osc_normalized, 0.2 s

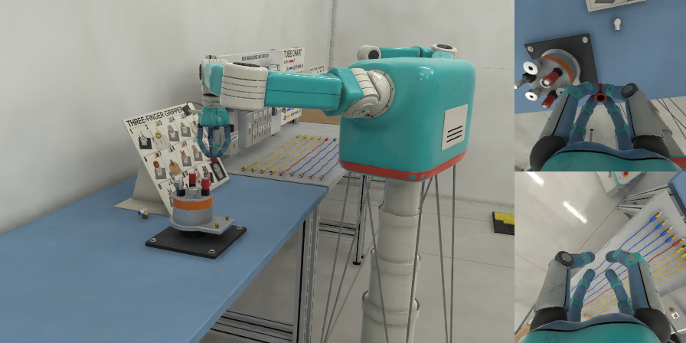R 315 -360 227, 0 0 -100, 97 23 0, 26, tips 0 -20 123, 20 0 123, 0 20 123, -20 0 123. L 378 404 199, 0 0 -100, 80 -60 0, 11, tips 0 12 122, 11 0 123, 0 -12 123, -13 0 123. Base. Camera -556 1462 536, 57 -77 -26, -80 -60 3

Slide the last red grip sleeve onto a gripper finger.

[0.000, 0.000, 0.000, 0.000, 0.000, 0.000, 0.57, 0.000, 0.000, 0.000, 0.000, 0.000, 0.000, 0.000, 0.000, 0.000, 0.000, 0.000, 0.000, -0.043, 0.324, 0.023, -0.004, -0.004, 0.079, 1.00, 0.000, 0.000, 0.000, 0.000, 0.000, 0.000, 0.000, 0.000, 0.000, 0.000, 0.000, 0.000, 0.000, 0.000, 0.000]
